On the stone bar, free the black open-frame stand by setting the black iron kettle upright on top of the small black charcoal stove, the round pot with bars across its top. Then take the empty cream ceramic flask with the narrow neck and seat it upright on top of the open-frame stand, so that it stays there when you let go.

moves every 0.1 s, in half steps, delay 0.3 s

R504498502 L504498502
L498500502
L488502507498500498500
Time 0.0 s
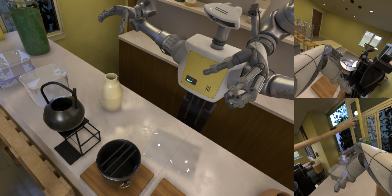C543 R466589475452552429412470537104t509490633i525612635m507613635r489613631e500618572 L553563335418554481485511598104t509510633i525388635m506387635r489387631e661567331

L473502514494500496500t500498500i500501500m500501500r500502500
L454504522490502495500t500492502i500505501m500503500r500504500
L432508527487502493500t500497500i500503500r500503500
L412510535485500491500t500494501i500504501r500505500
L405512539483500489500t500485502i500508502m500504501r500503500
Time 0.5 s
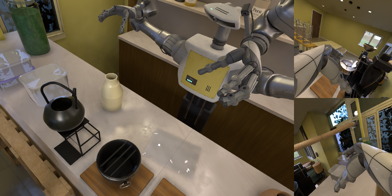C543 R466589475452552429412470537104t509490633i525612635m507613635r489613631e500618572 L548564337419555480485514598104t509508633i525389635m506388635r489388631e657566330

L405512539483502489500t500499500i500502500m500503500r500503500
L407512539483502489500t500501499i500502499m500505500r500503500
L409510541483502489500t499506499i500498499m500499500
L407510541481502489500t500491501i500504501m500503500r500504500
L403510539481502489500t500501500i500501500m500502500r500502500
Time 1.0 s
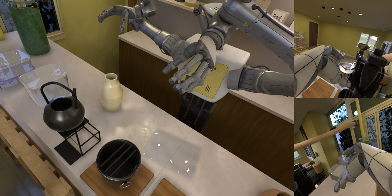C543 R466589475452552429412471537104t509490633i525612635m507613635r489613631e500618572 L523567346424560473489529595087t510498635i525396636m506393636r489393631e630560333

L403512539483502489500t500500499i500503500m500504500r500504500
L405514539483504491500i500501499m500504500
L407514539481504491500t500500499i500502499m500505500r500505500
L407514537481502489500t500497500i500503500m500504500
L406514535483502489500t501496500i500504500m500505500r500504500
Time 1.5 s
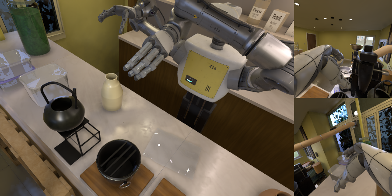C543 R466589475452552429412471537104t509490633i525612635m507613635r489613631e500618571 L496571356431563464495545589086t510500634i525399636m506397636r489399631e602556346

R504498500 L406514535483502491500t501496500i500505500m500505500r500503500
L408516533483504491500t501497500m500505500r500504500
L412520529483504491500t501496500i500504500m500504500
L423524512483502491500t501496500i500505500m500504500r500504500
L439524493483502493500t501496500m500503500r500503500
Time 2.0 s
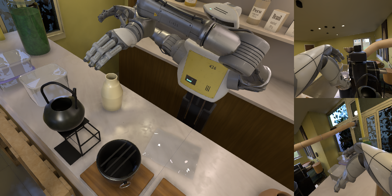C543 R466589475452552429412471537104t509490633i525612635m507613635r489613631e500617571 L469576366438564455502559581075t511496634i525404635m506405636r489404631e579558364

L459522485488504495500t501496500
L479518484492502497500t500494500i500503500m500502499r500501500
L493510488t501486499i500508500m500505499
Lt500499500i500501500m500501500
Li500498500m500499500
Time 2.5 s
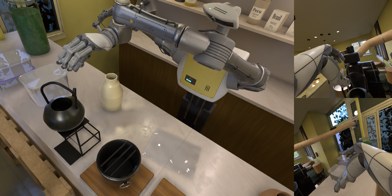C543 R466589475453552429412471537104t509490633i525612635m507613635r489613631e500617571 L451582367443563447509569572064t512490634i525410635m506409636r489409631e565565379

hold
Li500498500
hold
hold
L508496499
L510496499
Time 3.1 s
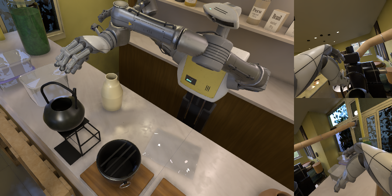C543 R466589475453552429412471537104t509490633i525612635m507613635r489613631e500617571 L450583366442562447509569571061t512488634i525411635m506410635r489409631e564567379

L508496499
hold
hold
L498502496t500499500i500501500m500501500r500501500
L491506493t500495500i500503500r500504500
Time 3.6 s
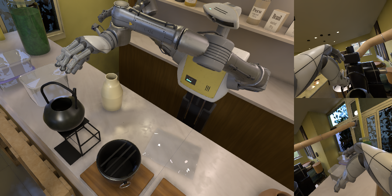C543 R466589475453552429412471537104t509490633i525612635m507613635r489613631e500617571 L451583365442562447509569571061t512488634i525411635m506410635r489409631e564566379

L485514485t501481498i499510499m500505500r500506500
L478522478t500498500i500502500m500502500r500502500
L474528476t500499500i500503500m500505500r500503500
L472528478t500501501i501503501m500505501r500505500e478530524
L477524482500502502500i500505500m500504500e482524521
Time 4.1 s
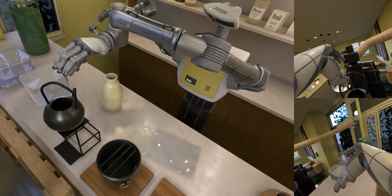C543 R466589475453552429412471537104t509490633i525612635m507613635r489613631e500617571 L448585363443562447509569571052t513482634i525414635m506412635r489413631e562568380

L485518485i500505500m500505500r500505500
L489514487t501496500i500505500m500505500r500505500
L493510488m500505500r500505500
L498504494t500494499i500503500m500501500
Lt501486497i499508498m500504499
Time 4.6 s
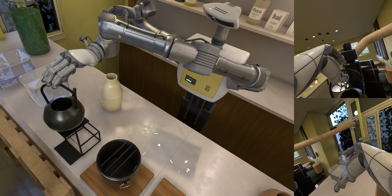C543 R466589475453552429412471537104t509490633i525612635m507613635r489613631e500617571 L440593358442563448510569572042t514478634i525421635m506418635r489419631e558575383

Lt500501500i500500499m500501500
Lt499503501i500501500r500501500
L506498500t499503501i501501501m500503500r500505500
Lt500497501i500502501m500505500
Li500504500r500505500
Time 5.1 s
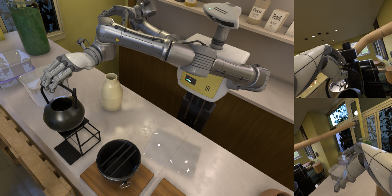C543 R466589475453552429412471537104t509490633i525612635m507613635r489613631e500617571 L439594356442562448510569572024t516467633i524429634m506424635r489424631e557577384

Lt501496500i500505500m500504500r500505500
Lt501495500i500505500m500505500r500505500
Lt501495500i500505500r500505500
Lt501495500i500505500m500505500r500505500
Lt501495500i500505500m500505500r500505500
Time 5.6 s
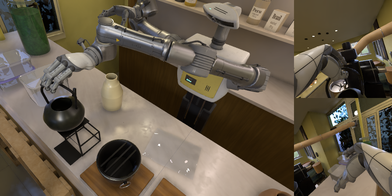C543 R466589475453552429412471537104t509490633i525612635m507613635r489613631e500617571 L439594356442562448510569572023t515469635i525431635m506429635r489430631e557577384

Lt501495500i500505500m500505500r500505500
Lt500497500i500506500m500505500r500505500
Lt500501500i500506500m500505500r500505500
Li500505500m500505500r500505500
Lm500505500
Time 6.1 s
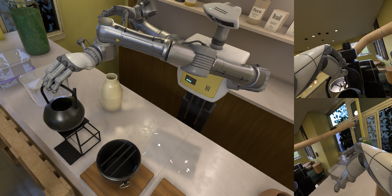C543 R466589475453552429412471537104t509490633i525612635m507613635r489613631e500617571 L439594356442562448510569572008t516462635i525439636m506437635r489438631e557577384

L506496502t501492498i499503498m500500499r500504500
L506490502t502478493i498510496m500503498r500501500
L504480504t504465485i496517492m500507496r500504500
L504462504t505460480i496518491m500509496
L508448503t506458477i495520489m499507496
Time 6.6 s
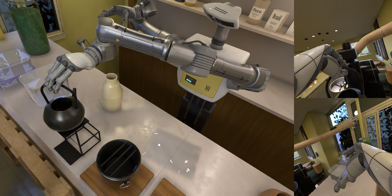C543 R466589475453552429412471537104t509490633i525612635m507613635r489613631e500617571 L439594356442562448510569572001t516462635i525446635m506444635r489445631e557577384

L512448505t505461478
L512460505t505462479i495522488m500505497
L510478503t504464480r500508496e494508506
Lt504464480m500504498r500507496e492514505
Lt504464480i494523487
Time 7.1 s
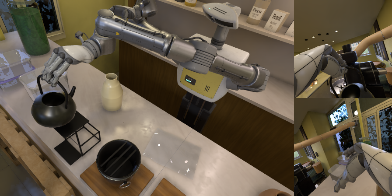C543 R465589475453552429412471537104t509490633i525612635m507613635r489613631e500617571 L438587356442562447510569571000t518455633i524448634m505450631r489448632e557574386

Lt504463480r500501500
Lt504464480i494524487r500499501
Lt504464480
L510490503t504464480r500501499
L512490505t503464480
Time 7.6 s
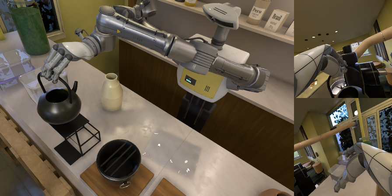C543 R466589475453553429412471537104t509490633i525612635m507613635r489613631e500617571 L438585356442562448510569572000t518454633i525448635m506451631r489453629e557575386

L512490505t503464480
Lt503464480
Lt503464480i494525486
Lt503464480m500504498
L508492503t503464480
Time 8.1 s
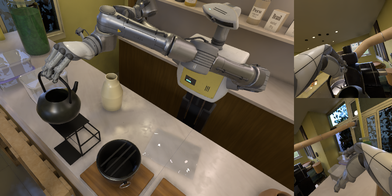C543 R466589475453552429412471537104t509490633i525612635m507613635r489613631e500617571 L439585357442562447509569571000t518455633i524448635m506451631r489452629e557574385

L514492501t503464480
L520492498t503464480i494525486e502490500
L529492492500498500500t503464480e506480498
L539490487500496500500t503464480
L553492480502496500500t503464480
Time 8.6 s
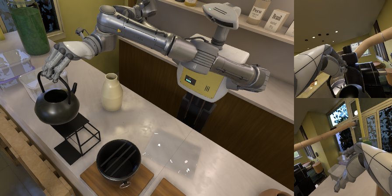C543 R465589475453552429412471537104t509490633i525612635m507613635r489613631e500617571 L439585357442562447510569571000t518455633i524448635m506451631r489452629e558574385

L564494473502494498500t502464480
L574496466502492498500t502464480r500500501
L581496464500492500500t502464480
L589498463500492500500t502464480
L593504461502490498500t502464480r500501499
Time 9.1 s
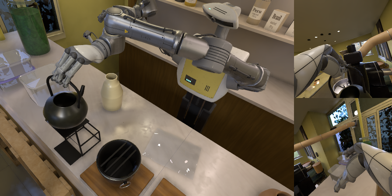C543 R466589475453552429412471537104t509490633i525612635m507613635r489613631e500617571 L449585352443562445507570571000t518455633i524448635m506451631r489452629e565567376

L591512459502488498500t502464480r500502498
L585518459502486498500t502464480
L577528462502486498500t502464480i493525485r500501500
L570536465502488500500t502464480
L560540471502490500500t501465481e520518466
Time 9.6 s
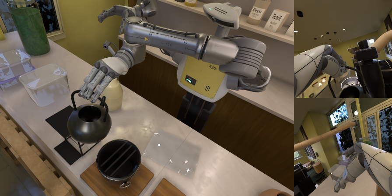C543 R466589475453552429412471537104t509490633i525612635m507613635r489613631e500618571 L472588340448562441501570572000t518455633i524448635m506451631r489452630e580560361

L552542478500490498500t501464481i493524486e512522471
L541540483500492498500t501464481r500501499e503518484
L529534488502492500500t501464480e496506498
L522524496t501464480e492498507
L516518501t501464480e492498507
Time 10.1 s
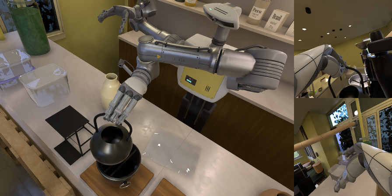C543 R466589475453552429412471537104t509490633i525612635m507613635r489613631e500618571 L489600331454562436495570572000t518455633i525449634m506451631r489452630e588561351

L512514503t501464480e492502505
L510508501t501464480
L508504501t501465481i493525486
Lt500466481
Lt500467482i492527484
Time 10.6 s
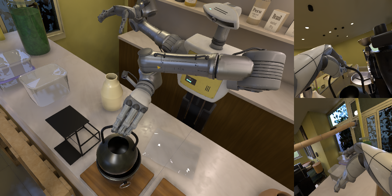C543 R466589475453552429412471537104t509490633i525612635m507613635r489613631e500618572 L493608329456562435492569572000t518455633i525449634m506451631r489452630e588562351

Lt500468483
L502504500t499475488i494522489m500503499
L498504496t499491497i498507497m500501500
L494504494t500501500i500499500m500499500r500499500
L498502496498500500500
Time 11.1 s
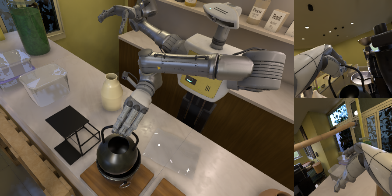C543 R466589475453552429412471537104t509490633i525612635m507613635r489613631e500618571 L493609329456562435492569572000t518453632i525447635m506451631r489452630e588562351

L502500500t500501499i499500499r500498500
Lm500499500
Lt500503500i499499499m500497500r500497500
L506496502t499507501i499493499m500490502r500491500
Lt498512501i500486499m500489502r500477502
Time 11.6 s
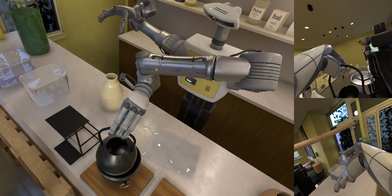C543 R466589475453552429412471537104t509490633i525612635m507613635r489613631e500618571 L492610327456562435492570571000t518455632i526443636m506450631r489450630e587563351

Lt497515501i499482498m501484503r500482500
Lt498514501i500486500m501483503r500487500
Lt498513501i500490501m501483502r500490499
Lt498512500i500493501m500486501r500489500
Li500495501m500491500r500491500
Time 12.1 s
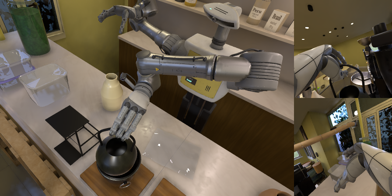C543 R466589475453552429412471537104t509490633i525612635m507613635r489613631e500618571 L492610328456562435492570571021t516468633i525427634m506435634r489429631e587563351

Lt499504500
L506494504t500500501i500500501m500499500r500500501
L511488509t500501500i500499500m500499500r500499500
L518478521t500502500i500497500m500497500r500497500
L525466534
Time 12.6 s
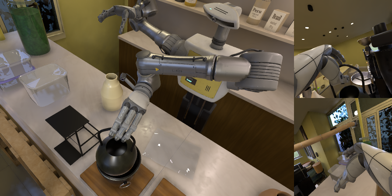C543 R466589475453552429412471537104t509490633i525612635m507613635r489613631e500618571 L492610328456562435492570571048t513482634i525418636m507417635r488417631e587563351

L528462548502502500500
L527466566502504502500t499504500i500496500m500496500r500496500e506460532
L522478579507506508500t500503500i500497500m500498500r500498500e499460540
L511496589513512515500t499505500i500495500m500495500r500495500e496478526
L503514596519518519500t500502500i500499500m500499500r500499500
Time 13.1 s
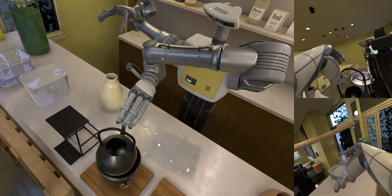C543 R466589475453552429412471537104t509490633i525612635m507613635r489613631e500618571 L497603337455562436493569572053t513483634i525415636m507414635r488414631e590557353

L503524596521522518500t499504500i500496500m500496500r500496500
L501528596523522516500t500502500i500498500m500498500r500498500
L499532598523520514500t499505500i500495500m500495500r500495500
L498532600525522512500t500502500i500498500m500498500r500498500
L496528601527522510500t499505500i500496500m500495500r500495500
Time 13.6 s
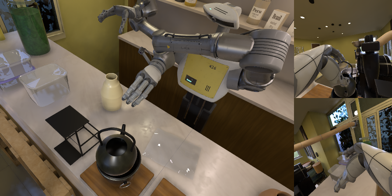C543 R466589475453552429412471537104t509490633i525612635m507613635r489613631e500617571 L498605362438562453495557582063t512489634i525409636m507410635r488409631e589552359

L495524599527522508500t500502500i500498500m500498500r500498500
L498524600527522508500t499505500i500495500m500495500r500495500
L498522602529520506500t500502500i500497500m500498500r500498500
L498520600528520502500t499505500i500495500m500495500r500495500
L495522595526520500500t500503500i500497500m500497500r500497500
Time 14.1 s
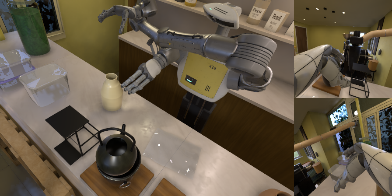C543 R466589475453552429412471537104t509490633i525612635m507613635r489613631e500618571 L495613390425563481507537593073t511494634i525405636m507404635r488404631e582557361

L489528587526522498500t499506500i500495500m500494500r500494500
L479532570526520496500t500503500i500497500m500497500r500497500
L473532544522518496500t499505500i500495500m500495500r500495500
L476528522518514497500
L483520509512510497500t499505500i500495500m500494500r500494500
